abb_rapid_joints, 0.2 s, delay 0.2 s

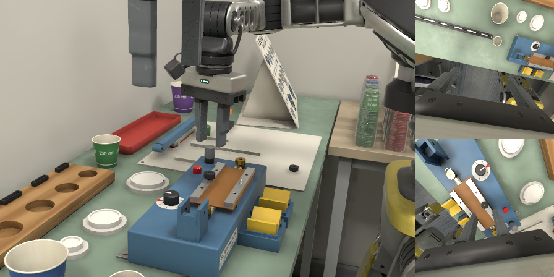R joints 82 10 -88 99 -97 92 19, 366 35 981, 0 0 -100, 94 -34 0, 34. L joints 157 85 -126 116 -71 116 -147, 302 394 1178, 0 0 -100, 0 -100 0, 110. Torso joints 471. Base. Camera 122 837 1261, 28 -90 -32, -95 -31 4
T_ROB_R: MoveAbsJ [82.1,9.5,-88.2,99.2,-97.3,91.8,19.3], vmax, fine, tool0;
T_ROB_R: g_MoveTo 34.3;
T_ROB_L: MoveAbsJ [157.2,85.4,-126.1,115.7,-71.2,115.5,-147.0], vmax, fine, tool0;
T_ROB_L: g_MoveTo 110.0;
Set_torso [470.5];
Set_base [0.0,0.0,0.0];

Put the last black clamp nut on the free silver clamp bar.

T_ROB_R: MoveAbsJ [82.1,9.5,-88.8,99.1,-97.4,91.3,19.3], vmax, fine, tool0;
T_ROB_L: MoveAbsJ [160.2,85.6,-129.7,116.1,-71.5,115.0,-147.1], vmax, fine, tool0;
Set_torso [477.7];
